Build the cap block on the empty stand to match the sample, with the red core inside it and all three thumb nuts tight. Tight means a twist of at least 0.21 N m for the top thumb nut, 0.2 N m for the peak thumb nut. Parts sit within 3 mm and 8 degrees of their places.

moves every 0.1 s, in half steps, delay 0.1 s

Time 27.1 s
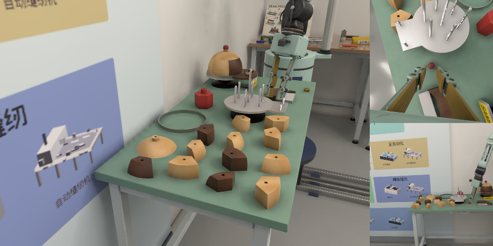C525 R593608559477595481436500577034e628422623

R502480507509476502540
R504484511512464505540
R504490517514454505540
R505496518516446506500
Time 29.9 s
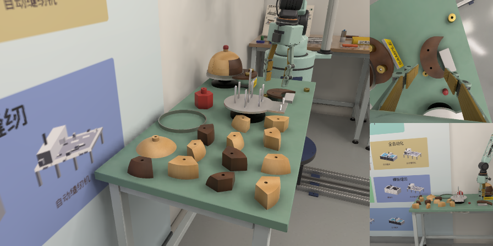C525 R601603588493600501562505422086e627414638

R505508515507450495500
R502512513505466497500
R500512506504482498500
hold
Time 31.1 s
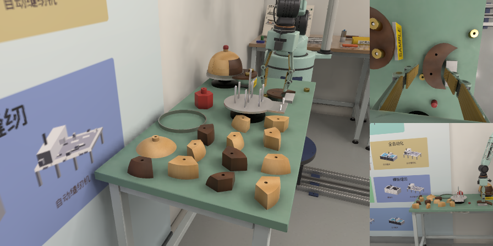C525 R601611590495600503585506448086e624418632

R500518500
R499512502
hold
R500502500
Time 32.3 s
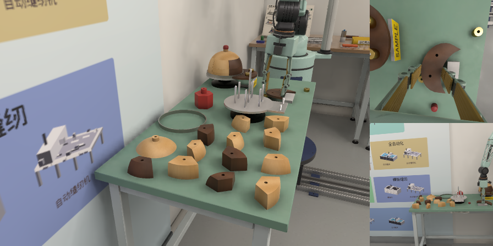C525 R601615590495600503585506448068e622421628

hold
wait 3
R500486497500502500500
R500472494499508502500
R498462485497522500500
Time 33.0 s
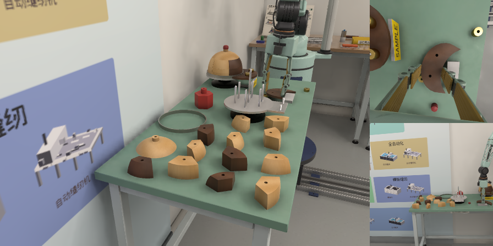C525 R601614590495600503585506448068e622420629

R495464469497538500500
R493470459496550499500
R493478454496556499500
R492480451494560500500
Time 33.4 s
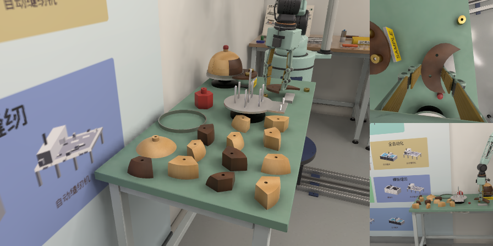C525 R600606584495600502568505427068e625417633

R494480449493562499500
R492480451492560501500
R492482451493560499500
R492480451493560499500
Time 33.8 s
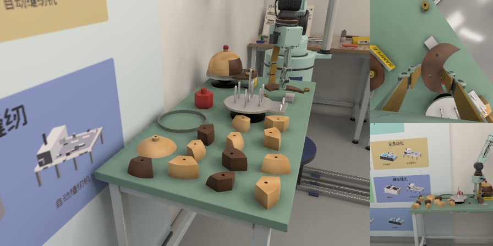C525 R598602573496600500527501404068e625418632

R492480451493560499500
R494480452493560499500
R491482452494560498500
R491480452493560496500
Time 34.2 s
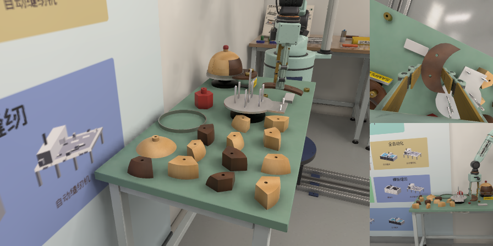C525 R597598563496600498479497402068e626419630

R492480451493560496500
R492486451494560498500
R492490451494562498500
R492494451493562496500
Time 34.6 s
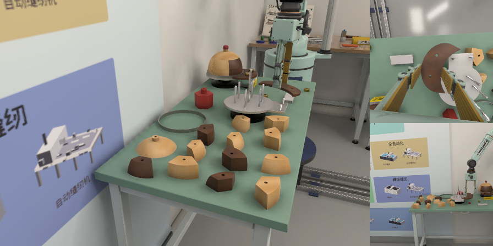C525 R595594552497600496437495423068e625420628

R492496451493560496500
R492500451493560496500
R492500451493560496500
R494498449493562496500
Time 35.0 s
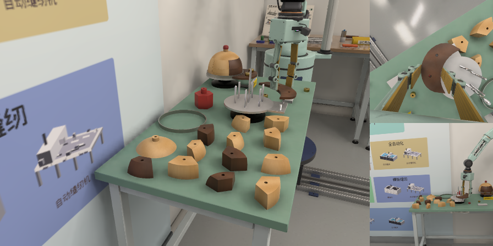C525 R593593541497600494408495461068e624424623

R494498449494562495500
R493502454494558495500
R493508459493550496500
R497512473494534498500
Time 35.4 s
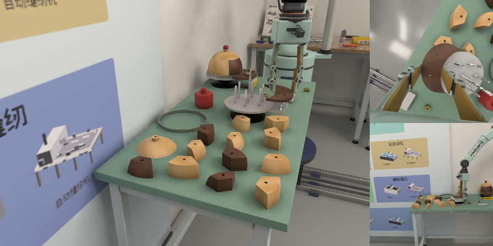C525 R592593530498600492400498508068e623428617

R498514485496518499500
R500508494497508500500
hold
R500498500
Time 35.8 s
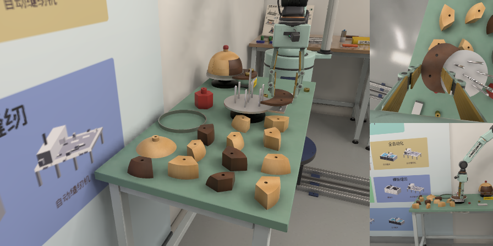C525 R591595526498600491403500525068e622430615

hold
hold
hold
R502502501
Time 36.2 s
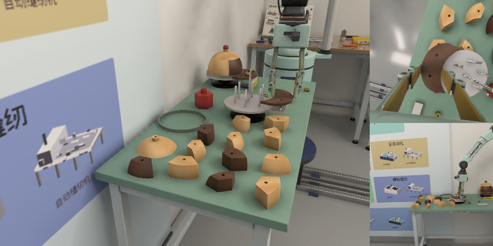C525 R591595526497599490403500525068e622430615

R502504501
R502506501
R500508500498500499500
R500510500
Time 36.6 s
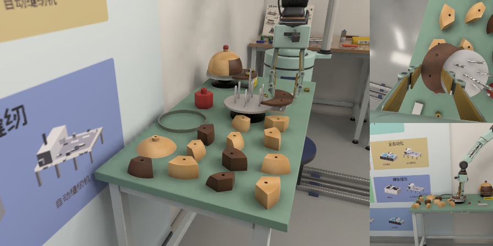C525 R591596526497599490403500525068e622430614

R499512502
R500512500
R500514500
R501512498
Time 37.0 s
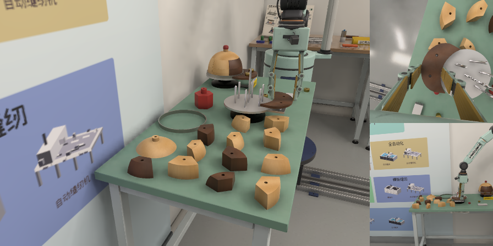C525 R591599526498599489403501525068e621431613

R501512498
R498512499
R498512499
R500512500
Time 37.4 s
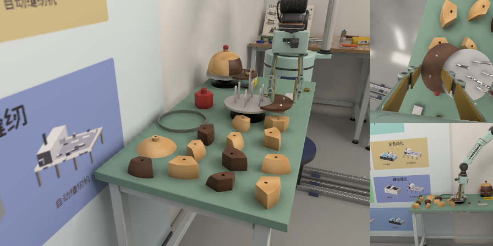C525 R591601526498599490403501525068e621432612

R501510498
R501508498
hold
R500500500
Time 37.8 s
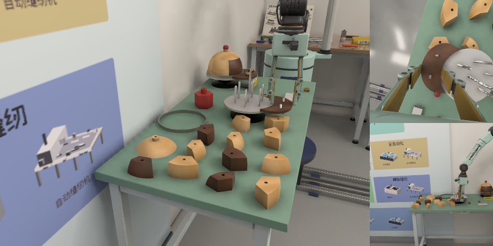C525 R591603526498599490403501525068e620433611

hold
hold
R501500498
hold
hold
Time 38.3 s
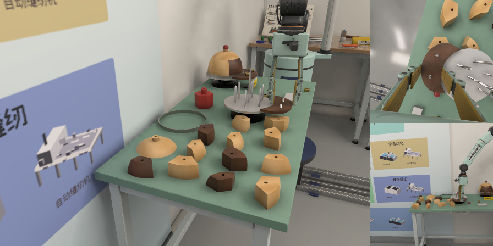C525 R591603526498599490403501525068e620433611

hold
R501494498
R501490498
R501490498
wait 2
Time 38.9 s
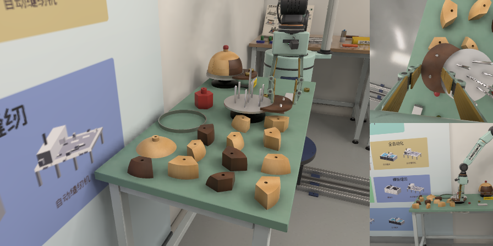C525 R591602526498599490403500525068e621432612

hold
R500502497
R500504497
R500508497500502500500
R500510497
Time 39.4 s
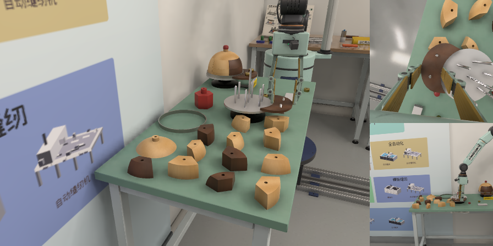C525 R591602526498600490403500525068e621433611

R500510497
R500500500
hold
R500500497
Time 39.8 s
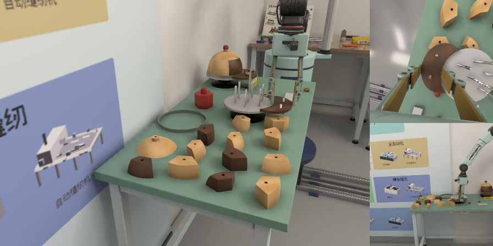C525 R591603526498599490403501526068e620433611

hold
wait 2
R500500500
hold
hold
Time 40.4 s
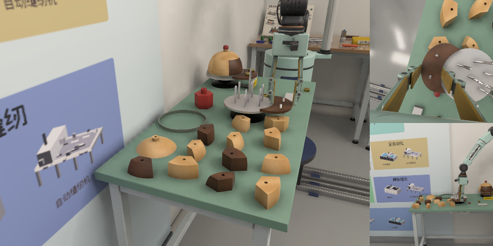C525 R591603526498599490403500526068e620433611

hold
R500500500500500500510
R500500500500500500507
hold
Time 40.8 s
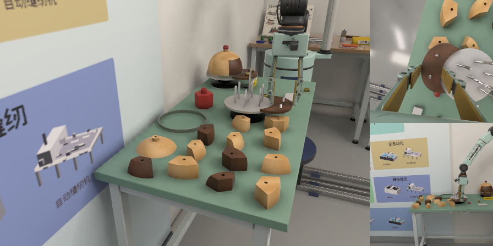C525 R591603526498599490403501526074e620433611

hold
hold
R500490500500498500500
R500476503500496500470
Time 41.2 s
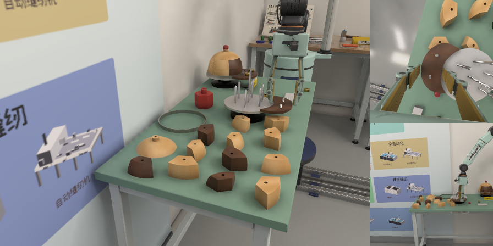C525 R591603526498599490403500526075e620433611

R500454516502488501500
R498436533502478501500
R498432551503466503500
R500442564505458504500
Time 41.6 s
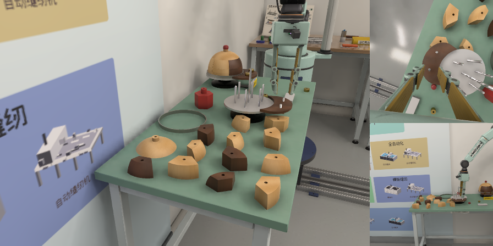C525 R591592531498599490401499513045e622427618

R499468571506452502500
R498494578509448502500
R497520580509448502500
R498536581509446502500
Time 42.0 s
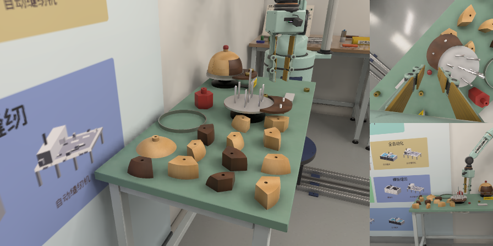C525 R591586547498600492403496475045e624419630

R497542580509446502500
R498546578507448501500
R498544581507448501500
R497542582507446501500
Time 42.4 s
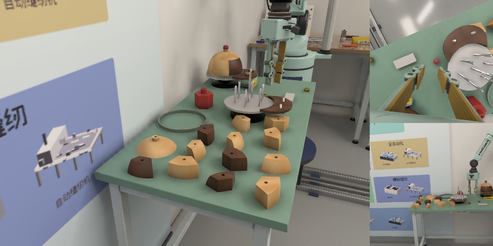C525 R590596565499600495421497438045e621418634

R499542577507448501500
R501544572507452501500
R499540555506464500500
R499530534504478501500
